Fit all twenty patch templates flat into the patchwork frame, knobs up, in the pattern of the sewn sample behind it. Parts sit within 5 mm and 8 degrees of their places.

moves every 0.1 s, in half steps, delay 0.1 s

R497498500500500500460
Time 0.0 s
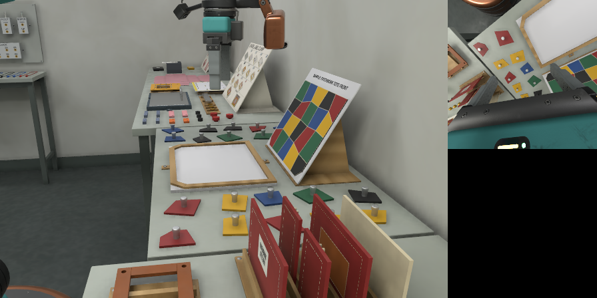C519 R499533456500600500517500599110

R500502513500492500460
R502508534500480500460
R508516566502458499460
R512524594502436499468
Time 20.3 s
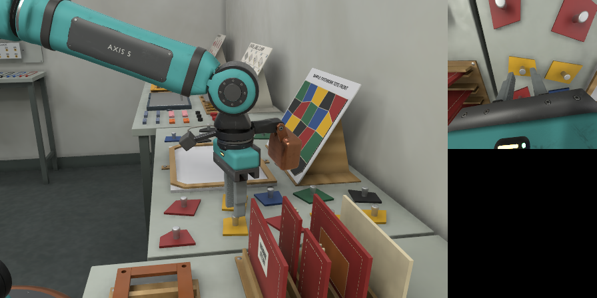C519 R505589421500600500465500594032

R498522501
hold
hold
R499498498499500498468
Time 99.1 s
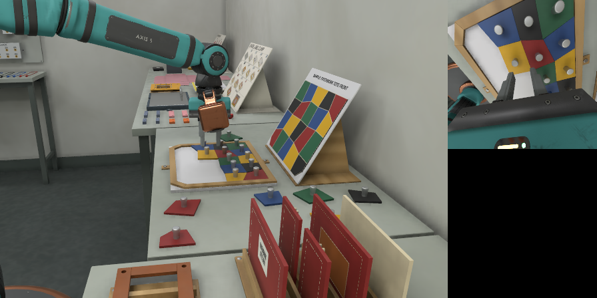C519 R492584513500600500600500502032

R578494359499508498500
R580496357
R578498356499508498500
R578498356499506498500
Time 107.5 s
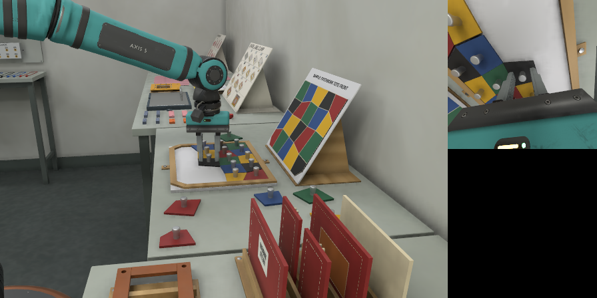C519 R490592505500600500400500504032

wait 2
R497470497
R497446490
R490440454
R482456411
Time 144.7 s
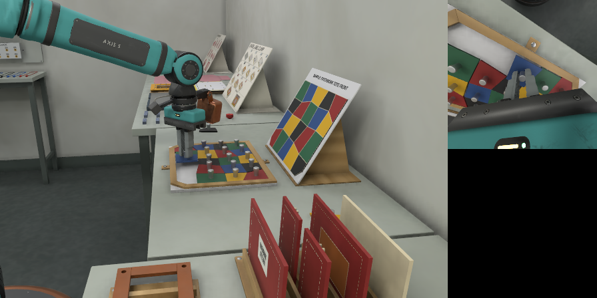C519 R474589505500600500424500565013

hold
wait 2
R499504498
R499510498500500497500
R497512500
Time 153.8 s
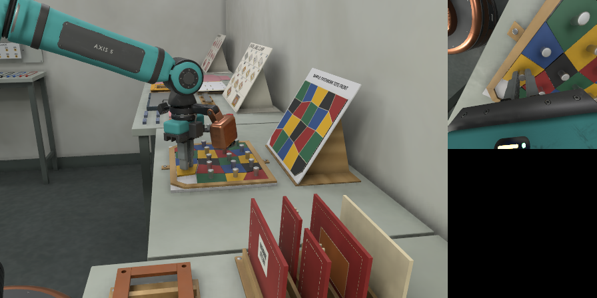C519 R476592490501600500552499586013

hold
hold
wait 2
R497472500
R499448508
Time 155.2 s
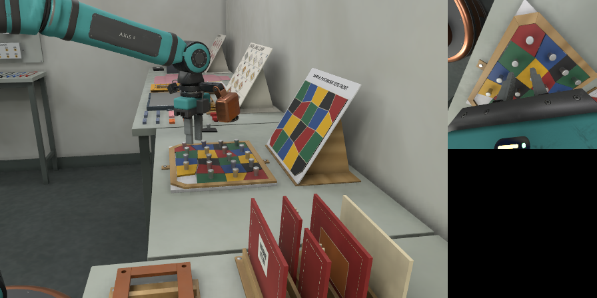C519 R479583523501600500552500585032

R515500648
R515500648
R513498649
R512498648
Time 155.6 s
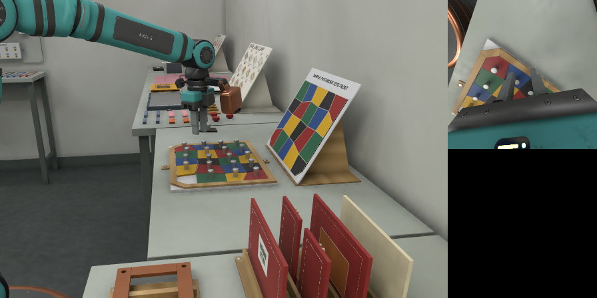C519 R482584548501600499552500585032

R512498648501502502500
R514498646
R514498646
R513498639
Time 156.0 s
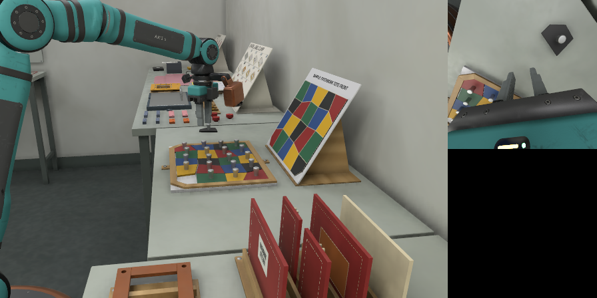C519 R484584572500600499553500585032

R511498620
R506498593
R504498556
hold
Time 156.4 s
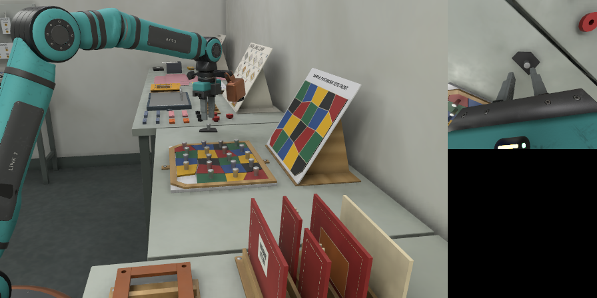C519 R486584592500600499553501585032

hold
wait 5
R497496497
hold
hold
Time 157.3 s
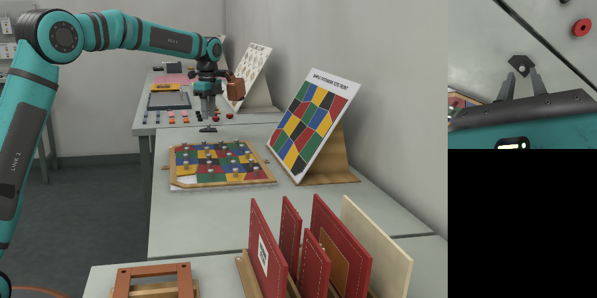C519 R487584594500600500553500585032

R497526500
R497552500
R497560500
R496546498
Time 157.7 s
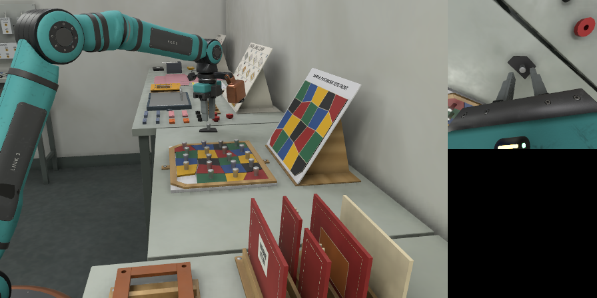C519 R486587594500600500553500585032

R497520497
hold
R499500498
R499498498502502499468
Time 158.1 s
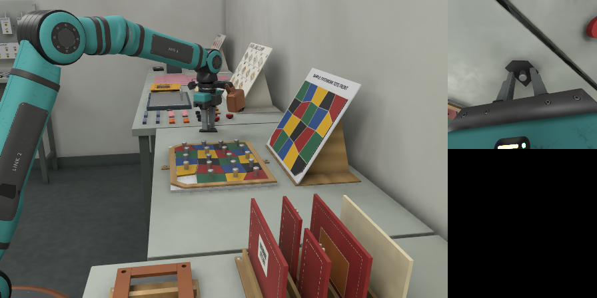C519 R486594593500600500553500585032

hold
hold
R497496500500500500500
hold
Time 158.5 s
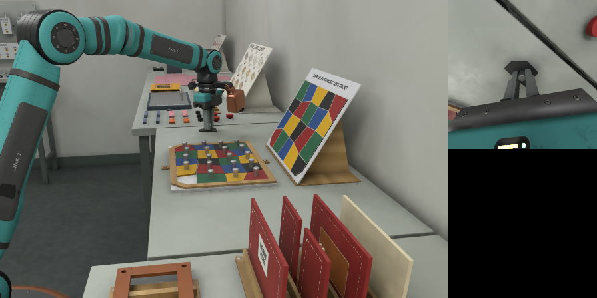C519 R486594593500600500554499584013

hold
hold
hold
R498470494
R498444481500496500500
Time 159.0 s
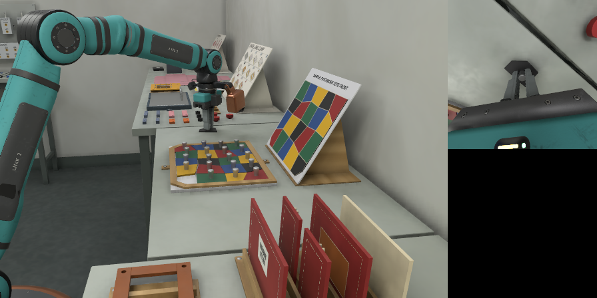C519 R486594594500600500554500584013

R495428447500480500500
R492434408500464500500
R487456371500446500500
R487474348499438498500
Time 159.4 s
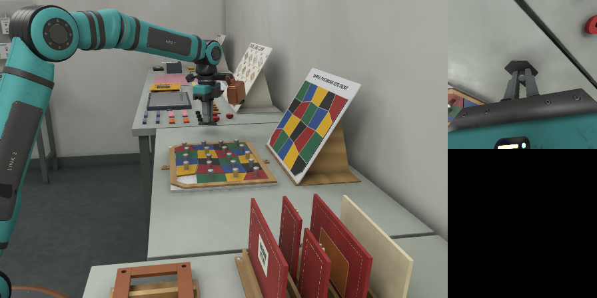C519 R486585587500600500546500589013

R485488336499432498500
R486494331499430498500
R484496329500430500500
R484496329500428500500
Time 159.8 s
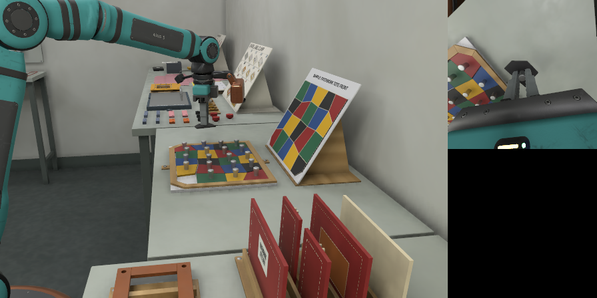C519 R484582561500600500510500599013

R486496331500428500500
R486496331499428498500
R484498329499430498500
R484498329499430498500
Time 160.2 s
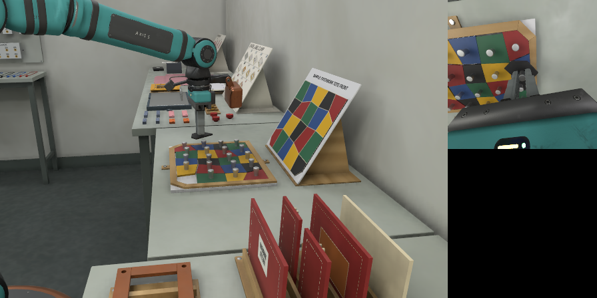C519 R482582533500600501469499595013

R484498329499430498500
R486496331497428500500
R486496331497428500500
R487498332497430500500
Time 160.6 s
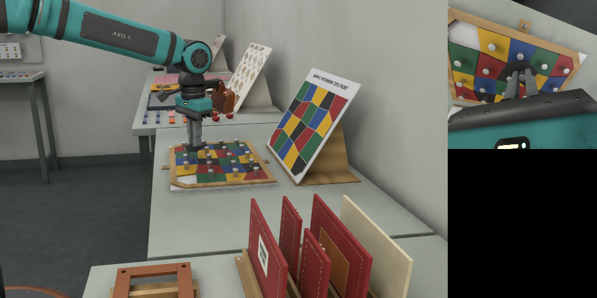C519 R480582505500600501434499575013

R487506348497438500500
R487516371499446498500
R493528415497464500500
R497536456
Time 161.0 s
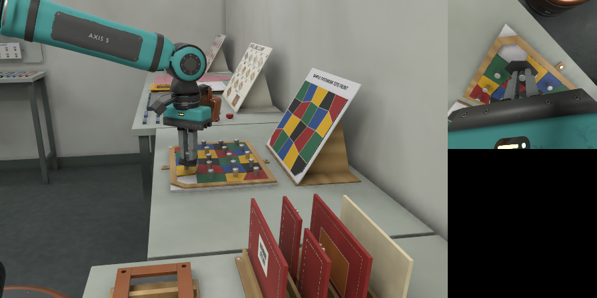C519 R478583480500600501411500546013

R499532486
R499522498500500500500
R497510500
hold
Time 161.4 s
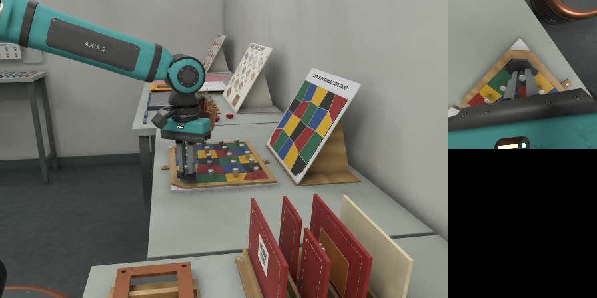C519 R478589474500600500408500539013

hold
hold
R500506500
R500512500
R500514500
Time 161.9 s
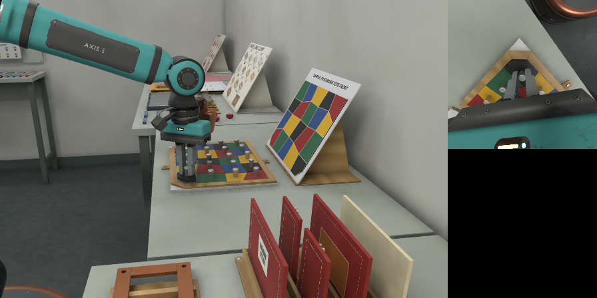C519 R478590474500600500408500539013

R497510500500500500519
R497504500
hold
hold
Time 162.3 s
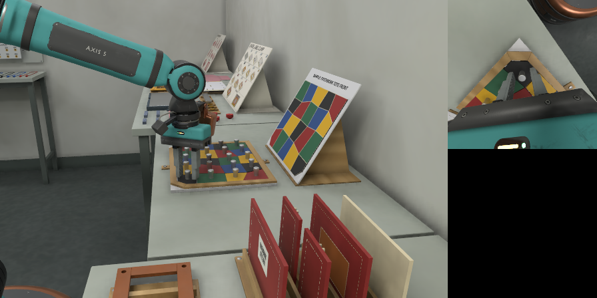C519 R478592475500600500408500539032

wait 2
R499470498
R497444500
R490418500
R483408504
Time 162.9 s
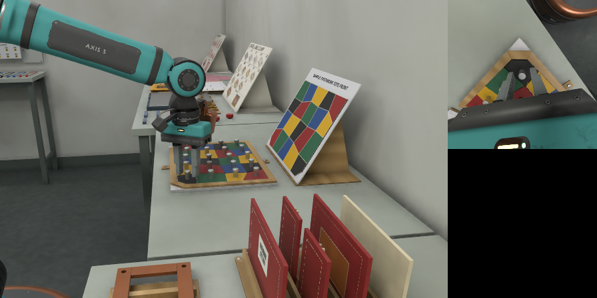C519 R478589475500600500408500539032

R478404505
R475404505
R477404503
R475406505
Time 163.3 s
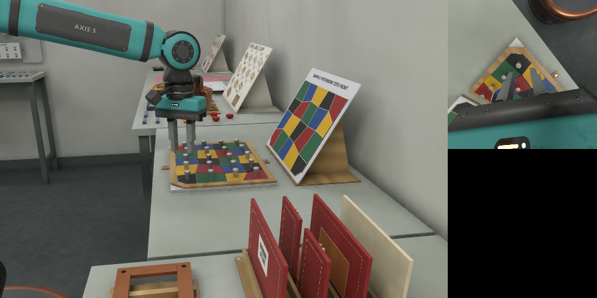C519 R475574475500600500408500539032

R478412505
R481424505
R487448503
hold
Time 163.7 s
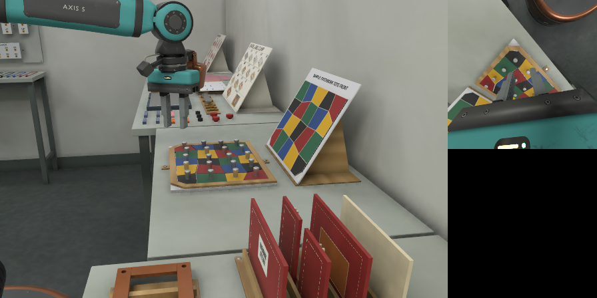C519 R472559476500600500408500539032

hold
R497496500
hold
hold
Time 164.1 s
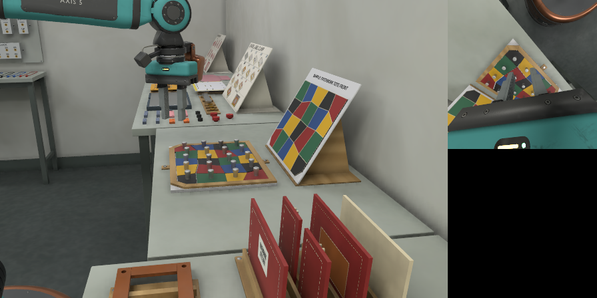C519 R471556476500600500408500539032

hold
hold
hold
hold
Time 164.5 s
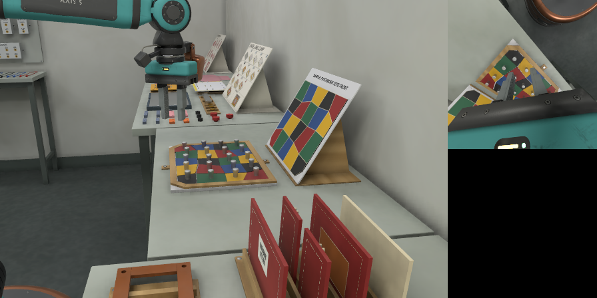C519 R471556477500600500408500539032

hold
hold
hold
hold
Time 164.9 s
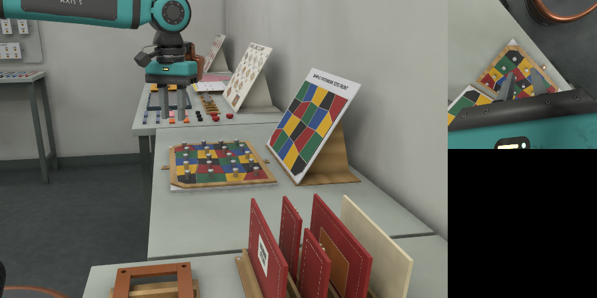C519 R471556477500600500408500539032

done
